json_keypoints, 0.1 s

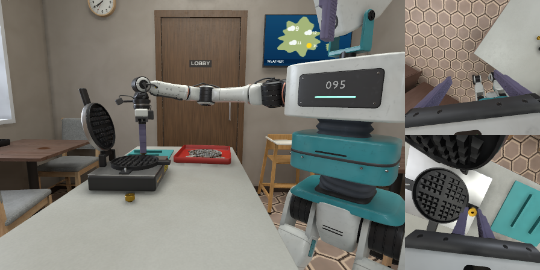R 405 -610 90, 0 0 -100, -48 -88 0, 26. L 475 157 387, 0 0 -100, 0 -100 0, 128. Base. Camera 829 217 290, -67 -73 -15, -74 67 1
{"right": {"points": [404.9, -610.3, 209.9, 415.8, -590.0, 89.9, 393.9, -630.0, 89.9]}, "left": {"points": [474.3, 157.5, 507.0, 474.5, 83.5, 387.0, 474.5, 231.5, 386.9]}, "base": [0.0, 0.0, 0.000]}

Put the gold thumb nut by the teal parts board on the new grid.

{"right": {"points": [404.9, -611.7, 207.9, 412.0, -604.4, 87.9, 397.8, -618.5, 87.9]}, "left": {"points": [474.8, 156.8, 506.9, 475.0, 82.9, 386.9, 475.0, 230.9, 386.9]}}
